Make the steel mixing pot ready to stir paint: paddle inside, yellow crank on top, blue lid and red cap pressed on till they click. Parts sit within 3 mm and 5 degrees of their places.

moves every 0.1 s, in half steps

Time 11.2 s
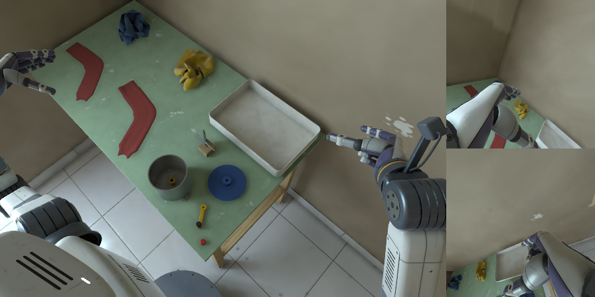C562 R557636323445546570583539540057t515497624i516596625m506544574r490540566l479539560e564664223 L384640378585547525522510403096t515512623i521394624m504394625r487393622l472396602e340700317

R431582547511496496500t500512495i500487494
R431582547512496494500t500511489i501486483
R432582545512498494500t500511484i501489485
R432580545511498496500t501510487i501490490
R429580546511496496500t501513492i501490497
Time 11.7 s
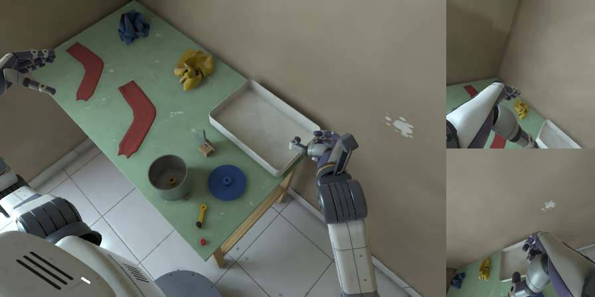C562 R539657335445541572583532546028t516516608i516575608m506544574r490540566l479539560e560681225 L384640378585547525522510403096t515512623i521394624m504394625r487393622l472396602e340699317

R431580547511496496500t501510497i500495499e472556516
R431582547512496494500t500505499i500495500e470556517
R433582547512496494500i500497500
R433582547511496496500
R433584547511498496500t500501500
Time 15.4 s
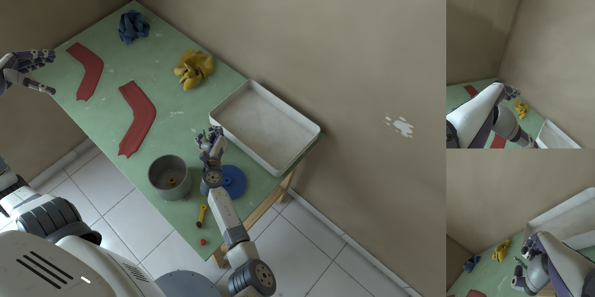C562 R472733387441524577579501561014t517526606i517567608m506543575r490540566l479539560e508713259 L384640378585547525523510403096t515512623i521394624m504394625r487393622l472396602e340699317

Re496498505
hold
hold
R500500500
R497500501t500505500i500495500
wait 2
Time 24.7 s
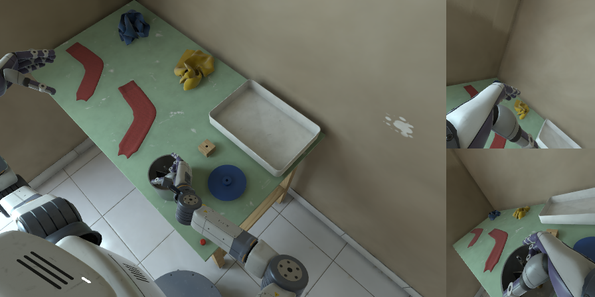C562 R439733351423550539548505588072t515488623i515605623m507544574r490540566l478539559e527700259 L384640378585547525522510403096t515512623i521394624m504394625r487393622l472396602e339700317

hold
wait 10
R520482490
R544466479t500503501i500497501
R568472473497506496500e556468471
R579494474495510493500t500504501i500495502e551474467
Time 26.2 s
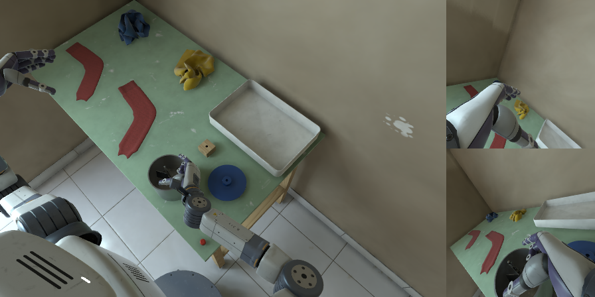C562 R449729347425551541550506586068t515490624i515603624m507544574r490540566l478539559e535696255 L384640378585547524522510403096t515512623i521394624m504394625r487393622l472396602e339700317

R590518479494514488500i500494502e547482463
R592536484493516488500t500506502i500488502m500500498r500500498l500500499e539492461
R595542488493518488500t500505500i500496500m500499500r500500501l501500500e532496462
R592544489493520488500t500511500i500493499m500500501r500500501e526498464
R594546490492520485500i500500499r500500501
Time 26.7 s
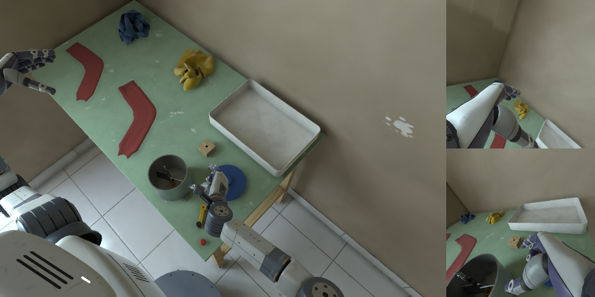C562 R473738343438562548564504577052t515501625i515592626m507544574r490540566l479539559e545694245 L384640378585547524522510403096t515512623i521394624m504394625r487393622l472396602e339699317

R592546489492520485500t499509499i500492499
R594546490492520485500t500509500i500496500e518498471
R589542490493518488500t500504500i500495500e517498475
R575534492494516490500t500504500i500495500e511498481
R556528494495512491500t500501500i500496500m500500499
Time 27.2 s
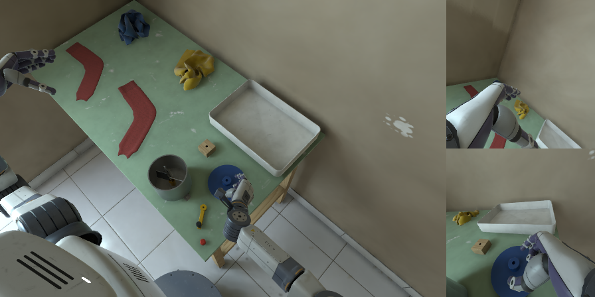C562 R494748341452570552575502567041t515509625i515585625m507544575r490540566l479539559e549694238 L384640378585547524522510403096t515512623i521394624m504394625r487393622l472396602e339700317

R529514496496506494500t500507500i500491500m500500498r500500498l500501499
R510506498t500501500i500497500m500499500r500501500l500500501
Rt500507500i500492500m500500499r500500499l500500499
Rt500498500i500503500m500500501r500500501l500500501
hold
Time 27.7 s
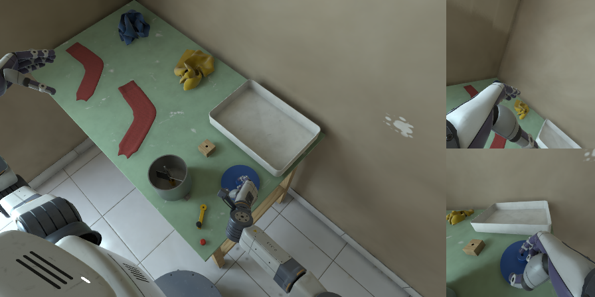C562 R498750341455573552576501565032t515514625i515579625m507544574r490540566l479539559e549694237 L384640378585547525522510403096t515512623i521394624m504394625r487393622l472396602e340699317

hold
hold
R527500500500506500500
R552500498502512501500
R562502496501514503500e515494478
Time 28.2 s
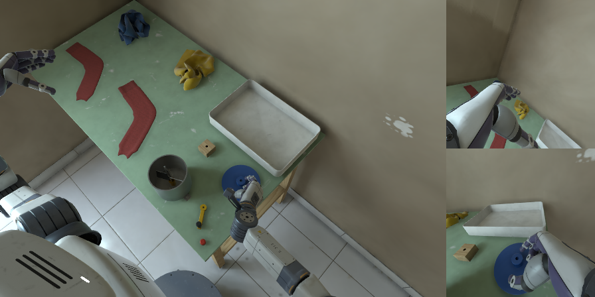C562 R505750341458572555580501560036t515512625i515582625m507544574r490540566l479539560e550694235 L383640378585547524522510403096t515512623i521394624m504394625r487393622l472396602e340699317

R548500497499510502500
R530500499500506500500
hold
hold
hold
hold
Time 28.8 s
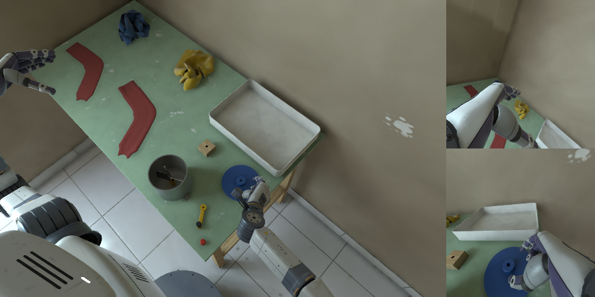C562 R510751341460572557582501557036t515512625i515582625m507544574r490540566l479539560e552693233 L383640378585547525523510403096t515512623i521394624m504394625r487393622l472396602e339700317

R493516510
R486530520
R483536525
R484530523
R486524520e478514523
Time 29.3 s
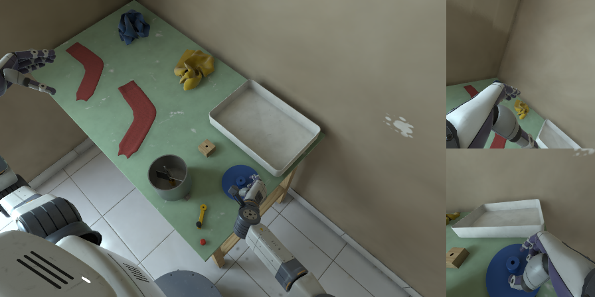C562 R507757345459572556582501558036t515512625i515582625m507544574r490540566l479539560e547697237 L383640378585547525523510403096t515512623i521394624m504394625r487393622l472396602e339700317

R488520516e482510520
R493512510e489506513
hold
hold
hold
hold
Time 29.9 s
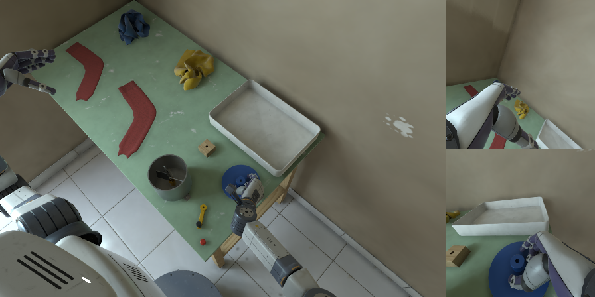C562 R505759347460572557582501557036t515512625i515582625m507544574r490540566l479539560e545699240 L384640378585547525522510403096t515512623i521394624m504394625r487393622l472396602e339700317

R500500500
R500502500t500505500i500495500
hold
Rt500505500i500495500
Rt500504500i500495500
Rt500504500i500495500
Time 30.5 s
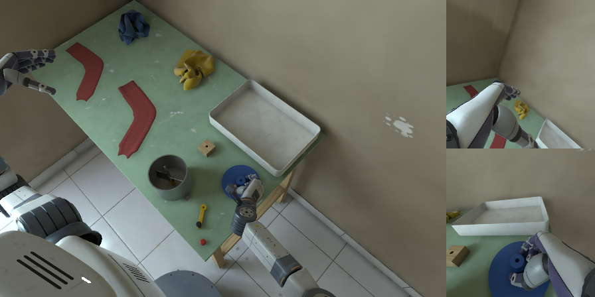C562 R505760347460572557582501557028t515517625i515576625m507544574r490540566l479539560e545699239 L384640378585547525522510403096t515512623i521394624m504394625r487393622l472396602e339700317

Rt500504500i500495500
Rt500504500i500495500
Rt500505500i500495500
Rt500505500i500495500
Rt500505500i500495500
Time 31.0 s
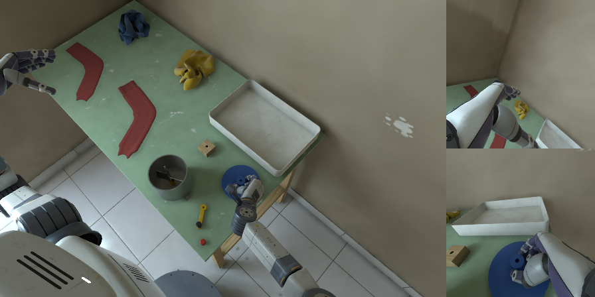C562 R505760347460572557582501557018t515523625i515569626m507544574r490540566l479539560e545699239 L384640378585547525522510403096t515512623i521394624m504394625r487393622l472396602e339700317

Rt500504499
Rt501512497i502488497m500500498r500500498l500500498
Rt501519495i503481494m500500497r500500497
Rt501521494i503479493m500500497l501500497
Rt502522494i503478493m500500497r500500497
Rm500500497r500500497l501501497
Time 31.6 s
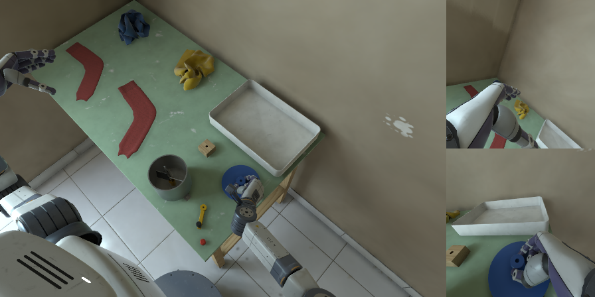C562 R505760347460572557582501557016t515525624i515567625m507544570r490540562l479539557e545699239 L384640378585547525523510403096t515512623i521394624m504394625r487393622l472396602e339700317

R491484500500498500500m500500497
R478456500500494500500m500500497r500500497l500500498
R459432502500490500500m500500497l500500498e515464516
R441420503500488500500m500500497r500501497l500500498e509458527
R427420505500486500500e504458533
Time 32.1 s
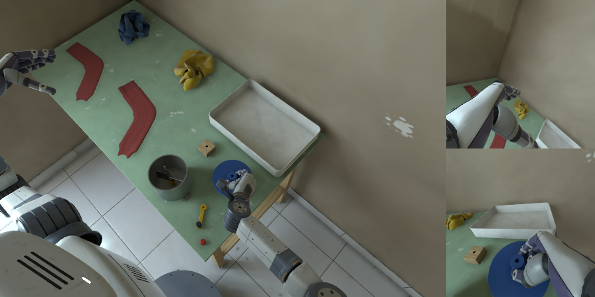C562 R496746347456572554578501563016t515525624i515567625m507544566r490541558l479540553e547693242 L384640378585547525522510403096t515512623i521394624m504394625r487393622l472396602e339700317

R424418506500484500500m500500497r500501498l500501498e498460537
R421420507500484500500e494460539
R424422506500484500500e492458540
R422424505500482500500m500501499r499501499l500501499e488458543
R420426506500482500500e483458545
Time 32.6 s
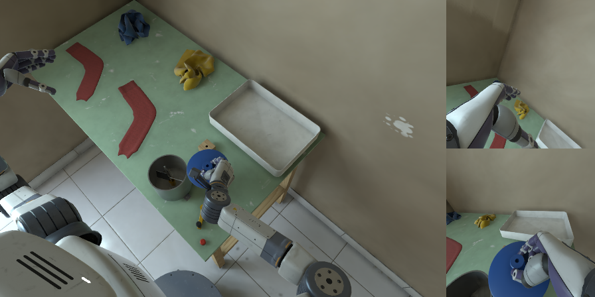C562 R476726348449572547568501574016t515525624i515567625m507545563r490542557l478542551e545682252 L384640378585547525523510403096t515512623i521394624m504394625r487393622l472396602e340700317

R413434505500482500500e475464548
R405444503500482500500t503523493r500502499e468470549
R399464502500482500500e458482551
R394484504499480502500e447512545
R404502505499482502500e446546529
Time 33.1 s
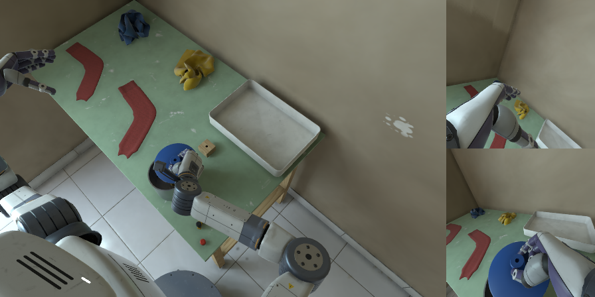C562 R450716349441572537555501584016t515525624i515567626m507545562r490543556l478542551e536677265 L383640378585547525523510403096t515512623i521394624m504394625r487393622l472396602e339700317

R425510504500486500500e451558514
R453510502502492501500e464546505
R480506499e484522501
Re496508498
hold
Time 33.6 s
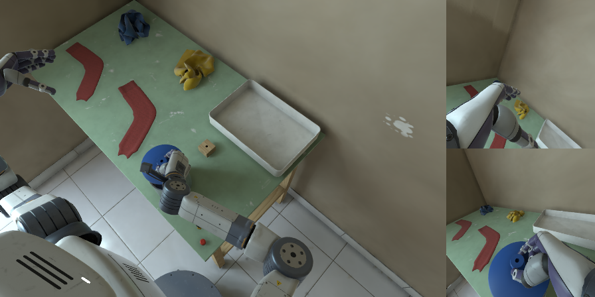C562 R442718349439572535550501586016t515525624i515567626m507545562r490543556l478542551e528686267 L384640378585547525522510403096t515512623i521394624m504394625r487393622l472396602e340699317

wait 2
R500500500
R500502500
R501514498501500498500e495522493
R501526498e488546483
R499534497e484558477
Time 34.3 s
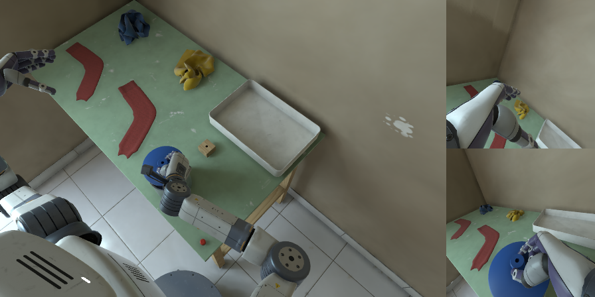C562 R442721349440572535550500586016t515525624i515567626m507545562r490543556l478542551e527691265 L384640378585547524522510403096t515512623i521394624m504394625r487393622l472396602e340700317

R498536499e483556476
R500536500e485542481
R502538501e491528487
R501538498e494520488
R501536498e490528484
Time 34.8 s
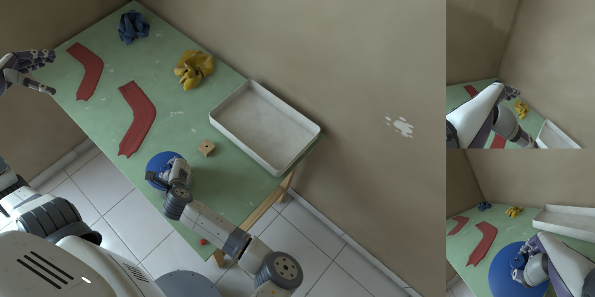C562 R441731349440572535550500586016t515525624i515567626m507545562r490543556l478542551e524701261 L384640378585547524523510403096t515512623i521394624m504394625r487393622l472396602e339700317

R504522497e489530481
R504514497e491526482
R502508501e493514492
R498506504t502521494e494506499
R497502501
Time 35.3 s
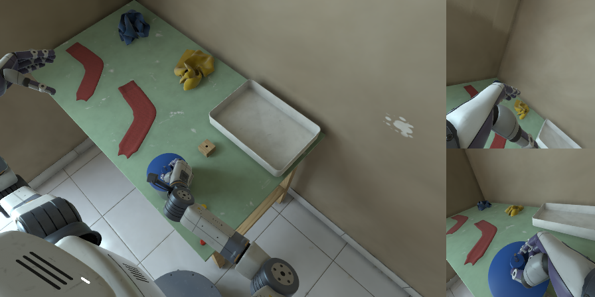C562 R442734349440572535550500586016t516525624i516567626m507545562r490543556l478542551e522706258 L383640378585547525522510403096t515512623i521394624m504394625r487393622l472396602e340700317

R497504496
R499508497
R500516500
R500526500
R500534500
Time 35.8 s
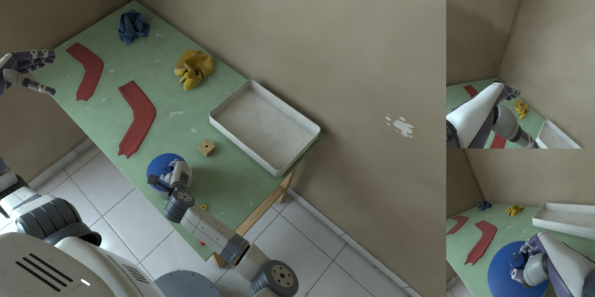C562 R442735349439571536550499586016t518526624i516567626m507545562r490543556l478542551e522707257 L384640377585547525522510403096t515512623i521394624m504394625r487393622l472396602e340699317

R500534500
hold
R497530501
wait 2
R497520501
R497510501
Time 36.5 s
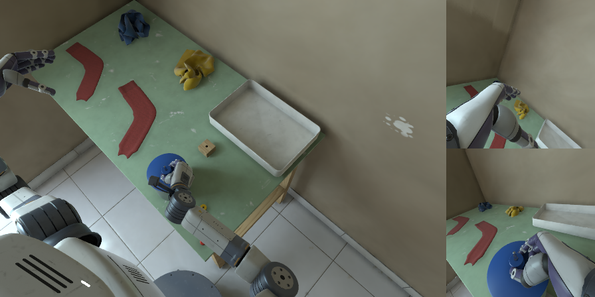C562 R442735349439571536550499587016t519526624i517567626m507545562r490543556l478542551e522707256 L384640377585547525522510403096t515512623i521394624m504394625r487393622l472396602e340700317

R497500501
R497494501e502490510
hold
hold
R500498500
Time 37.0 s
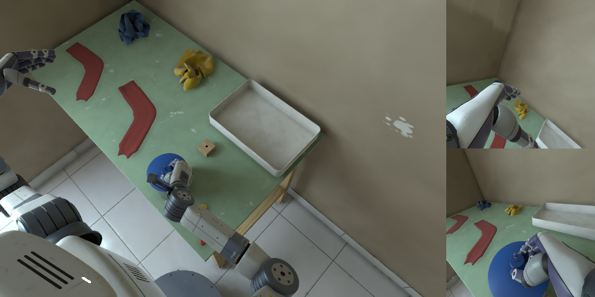C562 R442734349440572535550500586016t516525624i515567626m507545562r490543556l478542551e522706258 L384640378585547524523510403096t515512623i521394624m504394625r487393622l472396602e339700317

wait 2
Rt501511497i501489497
Rt501500500i501500500
Rt500498500i500502500
Rt500496500i500504500
Rt500490500i500510500m500499503r500499502l500499501
Rt500487500i500513500m500499507r500496504l501497503
Rt499491500i500509500m500498507r500499505l500499504
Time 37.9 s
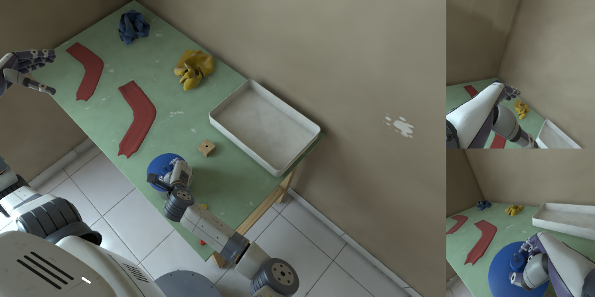C562 R442734349440572535550500586031t516515624i515578626m507544566r490542557l478541552e522706258 L384640378585547525522510403096t515512623i521394624m504394625r487393622l472396602e339699317

Rm500499507r500499503l500499503
Rt499500500m499500505r500501504l501500506
Rr500500504
Rm500501502
Rr500500502l500500501
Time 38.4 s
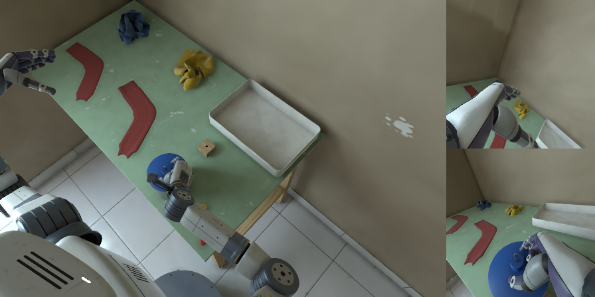C562 R442734349440572535550500586036t515512624i515582626m506544574r490541564l479539559e522706258 L384640378585547525523510403096t515512623i521394624m504394625r487393622l472396602e339700317

Rm500500501
Rr500499501
hold
R501498498t500501500i500499500r500499501
R514482489
R530468475
R548480452503498504500t500505500i500495500m500500499r500500499e557494454
R558504430504496506500t500500499i500500499m501500500r500500501e567506426
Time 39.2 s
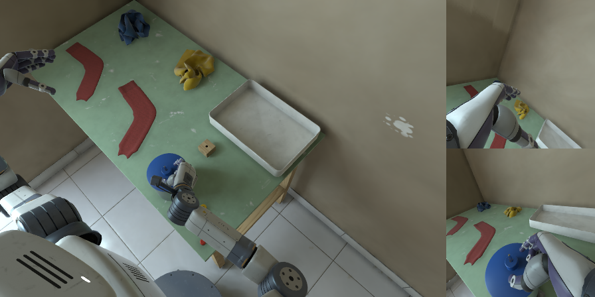C562 R447730344439571535550500586034t515513624i515580626m506543574r490540566l479539559e528705253 L383640378585547524522510403096t515512623i521394624m504394625r487393622l472396602e339699317

R563522419505494509500t500505499i500495499m500500499r500500499e568514406
R561530420504494511500t499500500i500499500m500500501r500500501e561516396
R556536425504494511500t500505500i500494500m500500499r500500499e552512396
R556542425504494511500t500502501i500499501m500500501r500500501e545508393
R555544427505494509500t500506500i500495500m500500499r500500499e538504394
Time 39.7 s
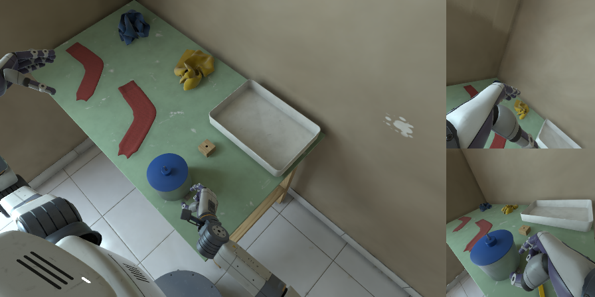C562 R462737324432564535546501589026t515518624i515575625m506544574r490540566l479539559e543708227 L383640378585547524522510403096t515512623i521394624m504394625r487393622l472396602e340700317

R555546427505496509500t500502500i500499500m500500501r500500501e530500392
R553550426503496508500t500505499i500494499m500500499r500500499
R549550430503496508500t500499500i499500500m500500501r500500501
R541542442504496506500t500499500
R531530459502496505500
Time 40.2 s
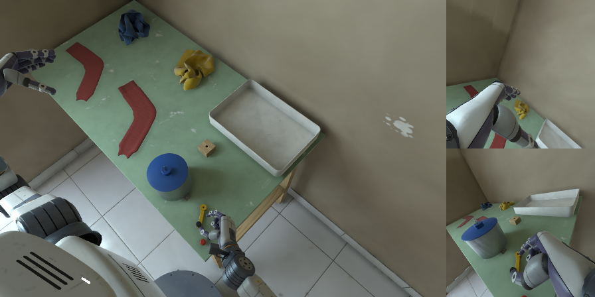C562 R475749306427559534543500590022t515521624i515572625m506543574r490540566l479539559e548708202 L384640378585547524522510403096t515512623i521394624m504394625r487393622l472396602e340699317

R518518477i500501500
hold
hold
hold
hold
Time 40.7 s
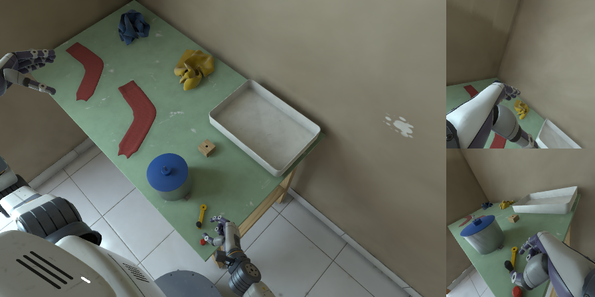C562 R477751303425558534542501591023t515520624i515573625m506543575r490540566l479539559e549707198 L383640378585547525523510403096t515512623i521394624m504394625r487393622l472396602e340699317

R485512508
R471522515
R465526517
R470524517
R474520512
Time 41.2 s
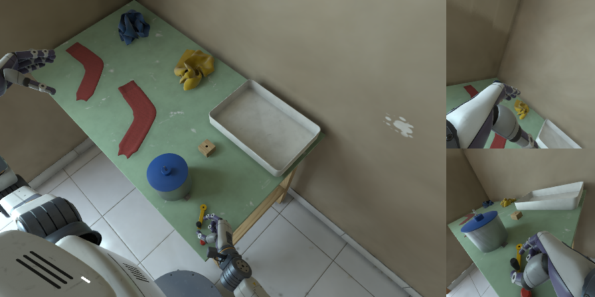C562 R471756307425558533542501591023t515520624i515573625m506543575r490540566l479539559e544713202 L383640378585547525523510403096t515512623i521394624m504394625r487393622l472396602e340699317

R480516510e481518511
R488510506e490510506
R496504503500502500500e496504503
Re500502500
hold
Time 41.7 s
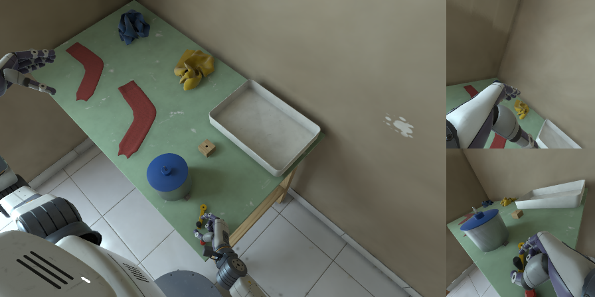C562 R469758308426558534542501591023t515520624i515573625m506543575r490540566l479539559e541715203 L384640378585547525522510403096t515512623i521394624m504394625r487393622l472396602e340700317

hold
R500500500
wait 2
R498502499
Rt500504500i500495500
R498500499
Rt500504500i500495500
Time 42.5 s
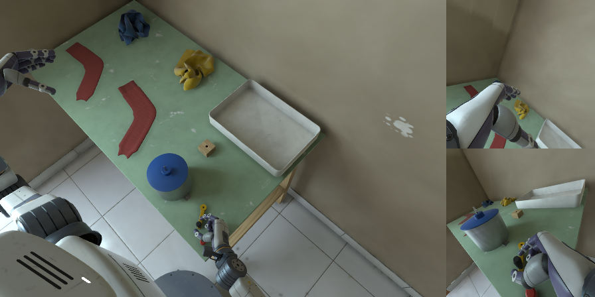C562 R468758307426558534542501591018t515523624i515570625m506543575r490540566l479539559e541716203 L384640378585547525522510403096t515512623i521394624m504394625r487393622l472396602e339700317

Rt500504500i500495500
Ri500495500
Rt500503500i500495500
Rt500503500i500494500
Rt500503500i501494500
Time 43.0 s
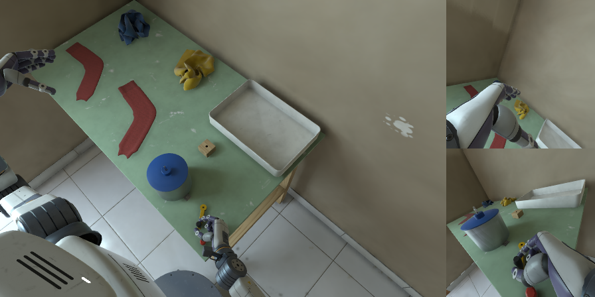C562 R468758307426558534542501591011t515527624i515563626m506543575r490540566l479539559e541716203 L384640378585547525522510403096t515512623i521394624m504394625r487393622l472396602e339700317

Rt500504500i501494500
Rt500504500i501494500
Rt500502500i500496499
Rt500509497i501489496m500500497r500500498l500500499
Rt501516495i503483493r500500497l501500497
